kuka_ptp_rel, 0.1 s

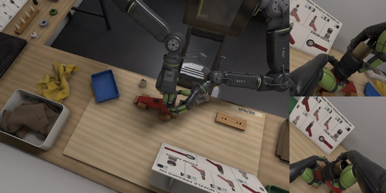R joints 119 31 -117 113 -110 61 -97, 494 -77 209, 1 0 -100, 99 12 0, 48, tips 14 13 124, 24 78 125, 6 76 125, -10 43 56, -22 42 51. L joints 41 29 -69 113 -7 -44 136, 490 -68 130, 25 -90 -34, -96 -27 0, 52, tips 15 -15 125, 23 -82 126, 7 -84 125, -10 -43 56, -22 -42 51. Torso joints 407. Camera 857 -14 962, -38 -19 -91, -36 93 -4

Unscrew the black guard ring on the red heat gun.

R: PTP_REL {A1 -0.10, A2 0.27, A3 -0.01, A4 -0.06, A5 0.13, A6 -0.53, A7 -0.98}
R: GRIP(34.8)
R: SET_thumb({thumb_x -0.4, thumb_y -13.5, thumb_z 2.5})
R: SET_index({index_x 0.6, index_y 8.0, index_z 1.5})
R: SET_middle({middle_x 0.0, middle_y 7.5, middle_z 2.0})
L: GRIP(37.6)
